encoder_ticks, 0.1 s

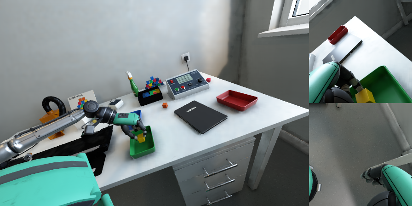R joints 51 109 -111 140 -17 -32 97, 168 -340 517, -33 0 -94, 94 0 -33, 96, tips 15 -12 123, 21 106 124, 4 106 125, -13 107 122, -28 104 102. L joints 102 134 -85 129 130 -55 -54, 350 419 788, 8 -10 -99, -80 58 -12, 10, tips 15 -29 124, 15 -65 125, 6 -43 66, -10 -40 59, -21 -40 53. Torso joints 77. Base. Head 48 15. Camera 233 69 1117, 50 72 -48, 69 -67 -28
2627,3290,780,3645,1858,1682,3154,96,15,-12,123,21,106,124,4,106,125,-13,107,122,-28,104,102,3212,3573,1080,3512,3523,1423,1436,10,15,-29,124,15,-65,125,6,-43,66,-10,-40,59,-21,-40,53,77,0,0,2048,2593,2218

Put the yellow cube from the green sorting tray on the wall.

2627,3290,781,3645,1858,1682,3154,96,15,-12,123,21,106,124,4,106,125,-13,107,122,-28,104,102,3211,3568,1129,3503,3536,1395,1467,0,16,-41,121,16,-54,122,6,-43,63,-10,-41,57,-21,-41,51,77,0,0,2048,2592,2220
